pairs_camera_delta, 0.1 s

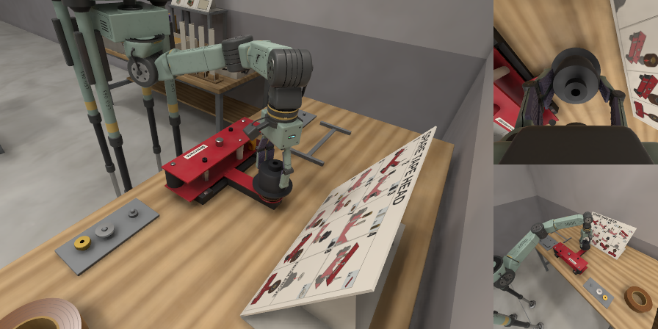R 65 16 671, -5 79 61, 47 56 -68, 74. Base. Camera 522, 5 -79 -61

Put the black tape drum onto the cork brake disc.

position x=+0 y=+4 z=+3 grip=-14
